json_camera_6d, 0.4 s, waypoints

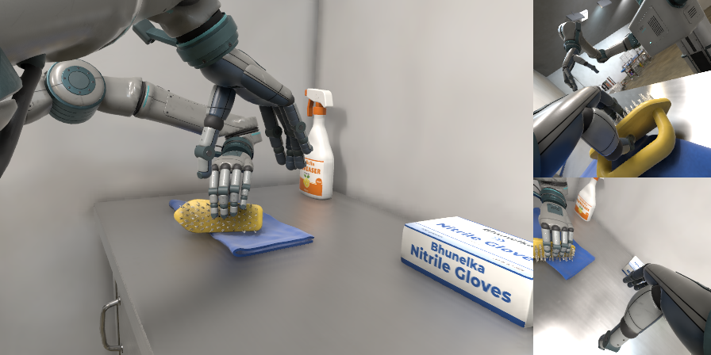R -22 -18 510, -3 97 22, 82 -11 57, 93, tips 15 -10 122, 21 103 119, 4 105 123, -12 106 119, -28 102 98. L -83 64 767, -4 97 -25, 7 25 96, 32, tips 16 -22 121, 21 -69 123, 4 -69 122, -12 -69 119, -28 -70 108. Camera 276, 3 -98 -21
{"right": {"position": [-0.022, -0.018, 0.510], "rotation": [-0.577, -0.196, 0.793, 0.817, -0.106, 0.567], "gripper": 0.093, "thumb": [0.015, -0.010, 0.122], "index": [0.021, 0.103, 0.119], "middle": [0.004, 0.105, 0.123], "ring": [-0.012, 0.106, 0.119], "little": [-0.028, 0.102, 0.098]}, "left": {"position": [-0.083, 0.064, 0.767], "rotation": [-0.997, -0.019, 0.079, 0.072, 0.255, 0.964], "gripper": 0.032, "thumb": [0.016, -0.022, 0.121], "index": [0.021, -0.069, 0.123], "middle": [0.004, -0.069, 0.122], "ring": [-0.012, -0.069, 0.119], "little": [-0.028, -0.070, 0.108]}}

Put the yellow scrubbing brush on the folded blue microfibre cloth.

{"right": {"position": [-0.022, -0.018, 0.510], "rotation": [-0.577, -0.196, 0.793, 0.817, -0.106, 0.567], "gripper": 0.093, "thumb": [0.015, -0.010, 0.122], "index": [0.021, 0.103, 0.120], "middle": [0.004, 0.105, 0.123], "ring": [-0.012, 0.106, 0.119], "little": [-0.028, 0.102, 0.098]}, "left": {"position": [-0.082, 0.031, 0.760], "rotation": [-0.997, -0.018, 0.079, 0.072, 0.256, 0.964], "gripper": 0.016, "thumb": [0.017, -0.041, 0.116], "index": [0.020, -0.055, 0.121], "middle": [0.004, -0.062, 0.121], "ring": [-0.012, -0.067, 0.119], "little": [-0.027, -0.067, 0.108]}}
